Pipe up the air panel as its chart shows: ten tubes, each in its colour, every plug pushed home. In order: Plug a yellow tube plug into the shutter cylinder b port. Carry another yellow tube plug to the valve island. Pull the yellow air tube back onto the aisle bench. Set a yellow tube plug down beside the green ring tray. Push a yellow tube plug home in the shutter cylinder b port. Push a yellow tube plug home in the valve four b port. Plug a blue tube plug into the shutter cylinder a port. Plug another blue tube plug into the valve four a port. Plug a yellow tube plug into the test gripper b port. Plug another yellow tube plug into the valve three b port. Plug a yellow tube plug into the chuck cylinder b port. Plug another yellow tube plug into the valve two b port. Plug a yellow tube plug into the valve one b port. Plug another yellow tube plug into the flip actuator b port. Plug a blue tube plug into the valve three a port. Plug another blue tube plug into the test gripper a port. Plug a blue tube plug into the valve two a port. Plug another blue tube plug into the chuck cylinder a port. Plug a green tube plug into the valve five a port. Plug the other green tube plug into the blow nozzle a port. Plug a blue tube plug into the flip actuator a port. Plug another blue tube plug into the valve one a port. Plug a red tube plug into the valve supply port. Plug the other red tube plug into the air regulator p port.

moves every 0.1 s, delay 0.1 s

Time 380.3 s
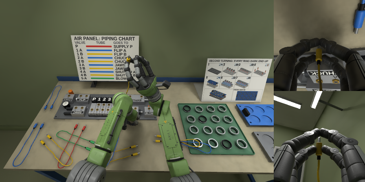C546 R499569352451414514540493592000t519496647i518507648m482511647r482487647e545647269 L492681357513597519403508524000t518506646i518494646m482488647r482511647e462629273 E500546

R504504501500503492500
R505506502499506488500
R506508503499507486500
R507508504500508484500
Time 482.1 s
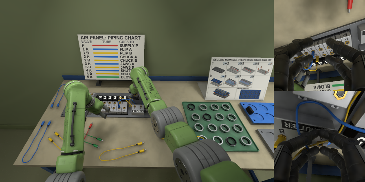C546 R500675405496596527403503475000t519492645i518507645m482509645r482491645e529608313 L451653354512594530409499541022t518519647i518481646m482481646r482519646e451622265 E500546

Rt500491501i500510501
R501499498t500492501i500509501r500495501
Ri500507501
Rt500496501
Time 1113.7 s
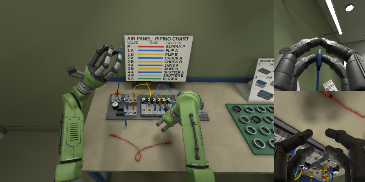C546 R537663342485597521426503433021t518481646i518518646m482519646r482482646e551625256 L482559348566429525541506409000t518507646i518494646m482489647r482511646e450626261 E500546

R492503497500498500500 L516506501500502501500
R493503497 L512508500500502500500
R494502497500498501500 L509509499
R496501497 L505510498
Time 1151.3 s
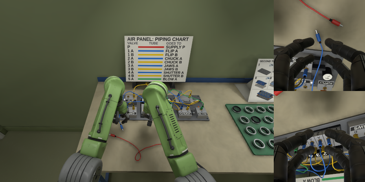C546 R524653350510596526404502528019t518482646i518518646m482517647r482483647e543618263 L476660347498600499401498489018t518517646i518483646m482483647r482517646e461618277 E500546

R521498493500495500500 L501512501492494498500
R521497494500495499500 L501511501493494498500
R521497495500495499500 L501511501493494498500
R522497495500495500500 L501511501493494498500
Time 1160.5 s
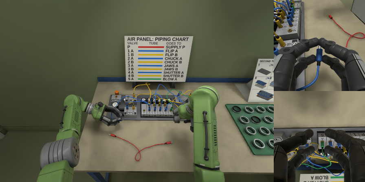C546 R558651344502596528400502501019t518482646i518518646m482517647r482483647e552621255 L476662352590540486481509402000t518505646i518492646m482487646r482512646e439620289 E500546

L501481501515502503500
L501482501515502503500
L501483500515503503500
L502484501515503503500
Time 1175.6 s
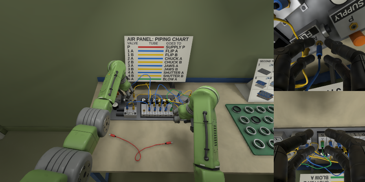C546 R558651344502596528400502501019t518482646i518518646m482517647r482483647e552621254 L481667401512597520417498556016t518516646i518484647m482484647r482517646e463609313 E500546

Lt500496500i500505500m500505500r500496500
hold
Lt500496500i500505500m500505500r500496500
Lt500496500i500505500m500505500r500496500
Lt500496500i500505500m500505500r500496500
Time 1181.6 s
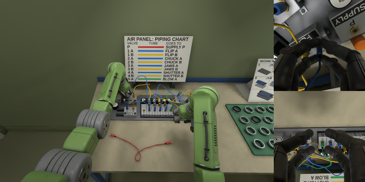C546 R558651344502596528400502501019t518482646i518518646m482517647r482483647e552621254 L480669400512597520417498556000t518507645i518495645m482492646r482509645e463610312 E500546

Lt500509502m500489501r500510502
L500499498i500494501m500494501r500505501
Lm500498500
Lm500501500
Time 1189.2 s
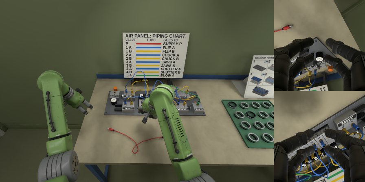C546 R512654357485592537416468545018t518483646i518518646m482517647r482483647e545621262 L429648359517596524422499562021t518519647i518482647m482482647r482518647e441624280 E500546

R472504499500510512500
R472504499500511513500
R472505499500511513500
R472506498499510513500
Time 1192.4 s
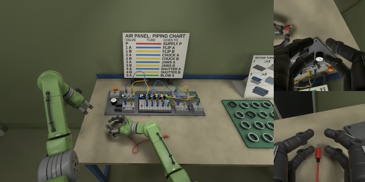C546 R463676349411535527530501595017t518483646i518517646m482517647r482483647e545636259 L429648359517596524422499562021t518519647i518482647m482482647r482518647e441624280 E500546

hold
hold
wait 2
R501502498501500502500e500495501
R502505497501500503500
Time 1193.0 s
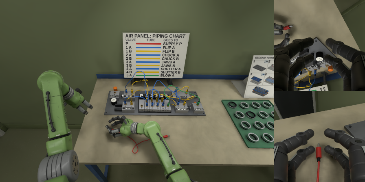C546 R463676349410535527529502596017t518483646i518517646m482517647r482483647e545636259 L429648359517596524422499562021t518519647i518482647m482482647r482518647e441624280 E500546

R503508496501500502500
R502508497
R501507499501500501500
R500507499
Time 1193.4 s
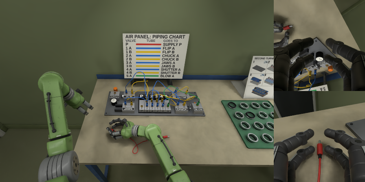C546 R464680348409532527529501596017t518483646i518517646m482517647r482483647e545637259 L429650359517596524422499562021t518519647i518482647m482482647r482518647e441625280 E500546

R500504499
hold
R501500499
hold
hold
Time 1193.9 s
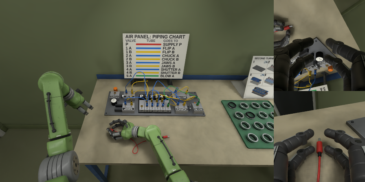C546 R464682349409531528529501596017t518483646i518517646m482517647r482483647e545638259 L429650359517596524422499562021t518519647i518482647m482482647r482518647e441624280 E500546

R501500499
R501501499t500502500i500498500m500497500r500503500
Rt500505500i500496500m500495500r500505500
Ri500496500m500495500
Rt500505500i500496500m500494499r500506499
Rt500505500i500496500m500494500r500507499
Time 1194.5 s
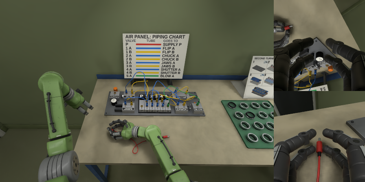C546 R464682349409531528529501596009t518488646i518513646m482513647r482485647e545638260 L429650360517596524422499562021t518519647i518482647m482482647r482518647e441625280 E500546

Rt500505500i500496500m500498500
Rt500505500i500495500m500500499r500501499
Rt500504500i500495500m500500499r500501499
Ri500495500
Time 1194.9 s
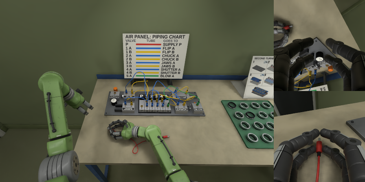C546 R464682349409531528529501596000t518494647i518509647m482512647r482486647e545638260 L429650360517596524422499562021t518519647i518482647m482482647r482518647e441625280 E500546

Rt500502499i500497498m500495499r500506498
Rt500504498i500494497m500492498r500509497
hold
Rt500505498i500494497m500492497r500510497
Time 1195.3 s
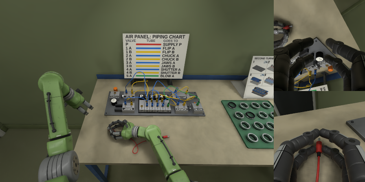C546 R464682349409531528529501596000t518495647i518507646m482511647r482486647e545638260 L429650360517596524422499562021t518519647i518482647m482482647r482518647e441625280 E500546

hold
Rt500504498
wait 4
R501500498
hold
R501499499
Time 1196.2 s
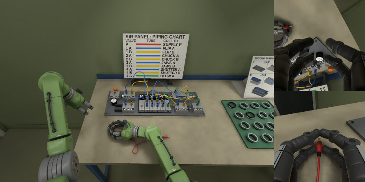C546 R464682348409531528529501596000t518495646i518507646m482511647r482487647e545638259 L429650360517596524422499562021t518519647i518482647m482482647r482518647e441625280 E500546

R501497499500500501500
R501496499
R501495500
R501494500
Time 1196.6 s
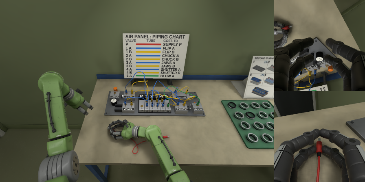C546 R464681348409531528529501596000t518495646i518507646m482511647r482487647e545638259 L429650359517596524422499562021t518519647i518482647m482482647r482518647e441624280 E500546

R501492500501500501500
R502490500501500502500
R503487500501500503500
R503484500501500503500
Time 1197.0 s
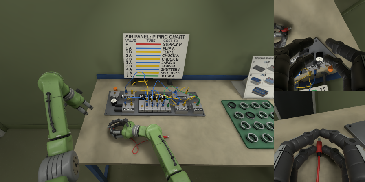C546 R464678349408529528529501596000t518495646i518507646m482511647r482487647e546638259 L429650359517596524422499562021t518519647i518482647m482482647r482518647e441624280 E500546

R503481501501500503500
R504480501501500504500
R505478502502500505500
R506476502502500506500
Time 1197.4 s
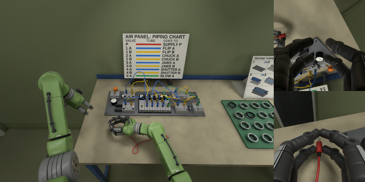C546 R466670349407524528530501596000t518495646i518507646m482511647r482487647e546637257 L429650359517596524422499562021t518519647i518482647m482482647r482518647e441624280 E500546

R507475502502500506500
R507474503502499507500
R508472503503499508500
R509470504503500508500
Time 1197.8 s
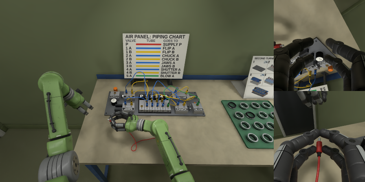C546 R468659351405515528529501596000t518495646i518507646m482511647r482487647e547636257 L429650359517596524422499562021t518519647i518482647m482482647r482518647e441624280 E500546

R510469504503500508500
R510468504503499509500
R511468504503499510500
R512467504503499511500
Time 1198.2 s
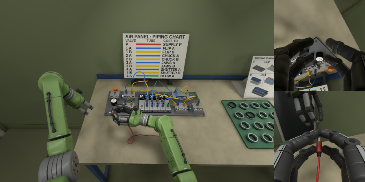C546 R472646353404502528528501596000t518495646i518507646m482511647r482487647e548636257 L429650359517596524422499562021t518519647i518482647m482482647r482518647e441624280 E500546

R513466504504500511500
R513465504504500511500
R513465503504499511500
R513465503504499511500
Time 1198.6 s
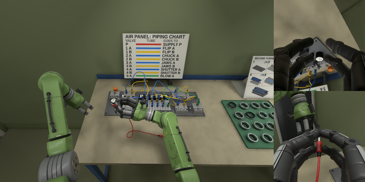C546 R478631355405486528528500596000t518495646i518507646m482511647r482487647e549636258 L429650359517596524422499562021t518519647i518482647m482482647r482518647e441624280 E500546

R515466503504500511500
R517466503505500511500
R517467503506500510500
R517468503506500510500
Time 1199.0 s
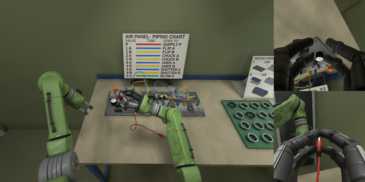C546 R484616356408470526528498596000t518495646i518507646m482511647r482487647e549635260 L429650359517596524422499562021t518519647i518482647m482482647r482518647e441624280 E500546

R517468503506500511500
R518468503506501511500
R516469502506501510500
R515470502506501510500e501495508
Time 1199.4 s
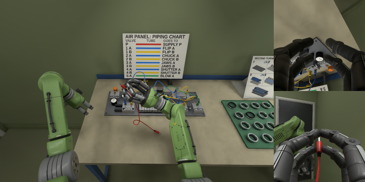C546 R492603358414455523529494595000t518495646i518507646m482511647r482487647e550635263 L429650359517596524422499562021t518519647i518482647m482482647r482518647e441625280 E500546

R513470502505501509500
R511470501504500509500
R509472501503500508500
R507472501503500507500
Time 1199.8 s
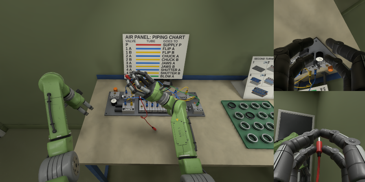C546 R497591359420443520530492595000t518495646i518507646m482511647r482487647e550634266 L429650359517596524422499562021t518519647i518482647m482482647r482518647e441625279 E500546

R506473501502500507500
R505475500502500507500
R504477500502500506500
R503479500501500505500
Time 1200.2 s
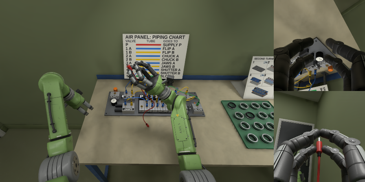C546 R499580360426435518531491595000t518495646i518507646m482511647r482487647e550633269 L429650359517596524422499562021t518519647i518482647m482482647r482518647e441625279 E500546

R502482500501500504500
R502484499501501503500
R502487499501501503500
R502490498
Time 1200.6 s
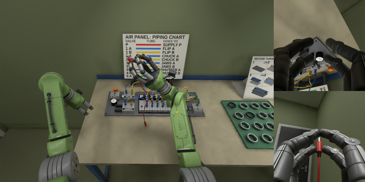C546 R500573360430431518532492594000t518495646i518507646m482511647r482487647e550632271 L429650359517596524422499562021t518519647i518482647m482482647r482518647e441625279 E500546

R501492499501500502500
R501494499
R501495499
R501496498
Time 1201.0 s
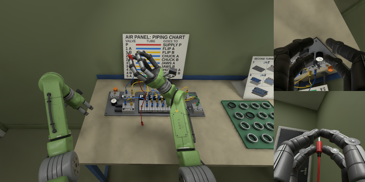C546 R501570360431429517532492594000t518495646i518507646m482511647r482487647e549632272 L429650359517596524422499562021t518519647i518482647m482482647r482518647e441625279 E500546

R501497498500500501500
R501498498
R500498499
R500498499
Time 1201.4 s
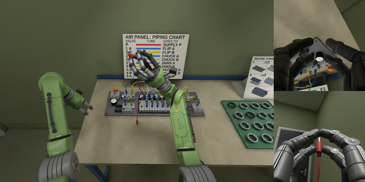C546 R501569360432429517532492594000t518495646i518507646m482511647r482487647e549631271 L429650359517596524422499562021t518519647i518482647m482482647r482518647e441625279 E500546

hold
R501499499
hold
hold
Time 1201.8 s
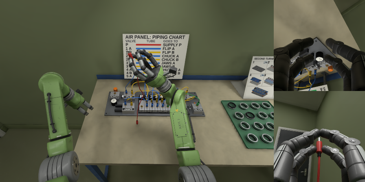C546 R501569360432429517532492594000t518495646i518507646m482511647r482487647e549631272 L429650359517596524422499562021t518519647i518482647m482482647r482518647e441625279 E500546

hold
hold
R501499498
hold
R501499498
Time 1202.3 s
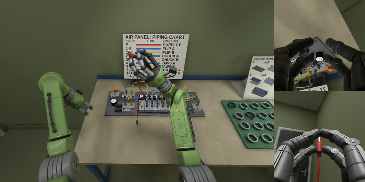C546 R501568360432429517532492594000t518495646i518507646m482511647r482487647e549631272 L429650359517596524422499562021t518519647i518482647m482482647r482518647e441625279 E500546

R501499498
hold
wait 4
L505501496500501500500
L511503494500502500500
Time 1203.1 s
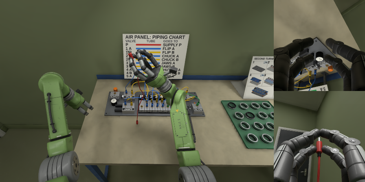C546 R501568360432429517532492594000t518495646i518507646m482511647r482487647e549631271 L429650359517596524422499563021t518519647i518482647m482482647r482518647e441625279 E500546

L518506491500503500500
L523508490499504501500
L526510489499504501500
L527510490499504500500
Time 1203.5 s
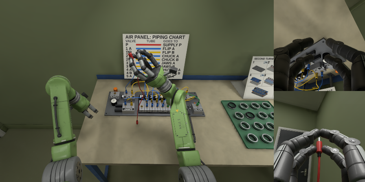C546 R501568360432429517532492594000t518495646i518507646m482511647r482487647e549631272 L437653356517596522425498566021t518519647i518482647m482482647r482518647e444627276 E500546

L526511490499503500500
L526512490500503500500
L526512490500503500500
L526512491499503500500
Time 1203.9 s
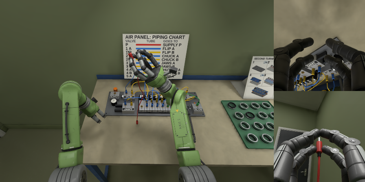C546 R501568360432429517532492594000t518495646i518507646m482511647r482487647e549631272 L448658352518596521428498569021t518519647i518482647m482482647r482518647e448631271 E500546

L525512493499503500500
L526512495500503500500
L526512496500502501500
L526513496499502501500
